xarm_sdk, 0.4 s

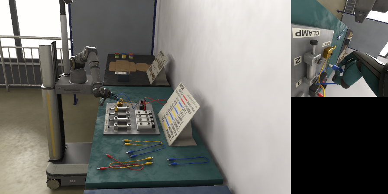R 389 -280 103, 84 17 -51, -20 98 0, 2, tips 15 28 90, 16 46 92, 5 38 53. Base. Camera 387 -1957 832, 11 92 -39, 99 -10 6
arm.set_servo_cartesian([388.5, -280.3, 102.9, 179.9, 59.3, -168.8])
arm.set_gripper_position(18)
arm.move_thumb(15.1, 27.9, 90.1)
arm.move_index(15.8, 46.2, 91.8)
arm.move_middle(5.2, 38.3, 52.6)
base.move(0.0, 0.0, 0.0)

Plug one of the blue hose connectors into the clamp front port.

arm.set_servo_cartesian([381.6, -288.2, 91.6, 180.2, 64.7, -161.1])
arm.set_gripper_position(0)
arm.move_thumb(16.2, 38.0, 85.4)
arm.move_index(17.6, 36.6, 86.1)
arm.move_middle(5.2, 38.3, 52.7)
